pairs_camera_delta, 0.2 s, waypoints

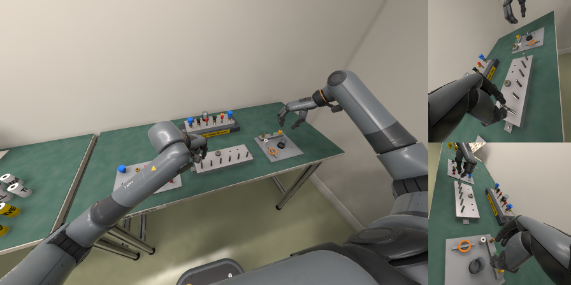R 329 -80 635, -4 70 71, -88 -36 31, 31, tips 17 23 124, 26 70 124, 6 70 125, -15 71 121. L -56 60 566, 2 69 72, -47 65 -60, 1, tips 17 -33 124, 24 -57 125, 6 -44 68, -13 -41 61. Base. Head -14 45. Camera 533, 0 -71 -71

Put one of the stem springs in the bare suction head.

R: position x=+0 y=+0 z=+0 grip=+1 thumb thumb_x=+0 thumb_y=-1 thumb_z=-1 index index_x=+0 index_y=+0 index_z=+0 middle middle_x=+0 middle_y=-1 middle_z=-1 ring ring_x=+0 ring_y=+0 ring_z=+0 | L: position x=+1 y=+4 z=+4 rotation rx=+0.3 ry=+0.3 rz=-0.2 grip=-1 thumb thumb_x=+1 thumb_y=-4 thumb_z=-1 index index_x=+0 index_y=+4 index_z=-1 middle middle_x=+0 middle_y=+0 middle_z=+0 ring ring_x=+0 ring_y=+0 ring_z=+0 | base forward=+0 left=+0 turn_left=+0.0
